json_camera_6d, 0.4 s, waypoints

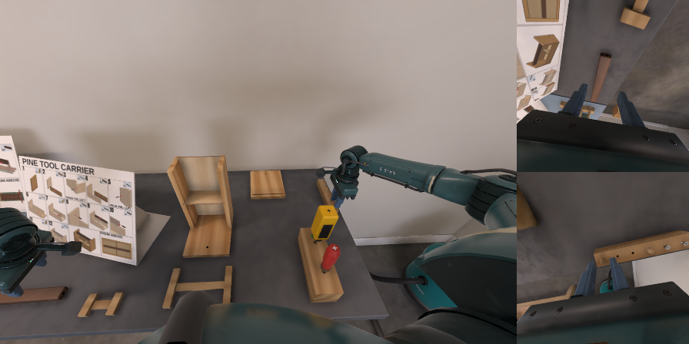R 295 113 698, 0 76 65, -3 -65 76, 26. L -541 246 430, -47 70 54, 7 64 -76, 55. Base. Head -17 40. Camera 602, 0 -76 -64
{"right": {"position": [0.295, 0.113, 0.698], "rotation": [-0.999, 0.023, -0.026, -0.035, -0.646, 0.763], "gripper": 0.026}, "left": {"position": [-0.541, 0.246, 0.430], "rotation": [0.878, 0.319, 0.356, 0.075, 0.644, -0.762], "gripper": 0.055}, "base": [0.000, 0.000, 0.000], "head": [-0.300, 0.700]}

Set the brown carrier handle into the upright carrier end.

{"right": {"position": [0.295, 0.128, 0.711], "rotation": [-0.999, 0.023, -0.026, -0.035, -0.646, 0.763], "gripper": 0.026}, "left": {"position": [-0.603, 0.335, 0.507], "rotation": [0.883, 0.319, 0.345, 0.067, 0.642, -0.764], "gripper": 0.055}, "base": [0.000, 0.000, 0.000], "head": [-0.297, 0.699]}
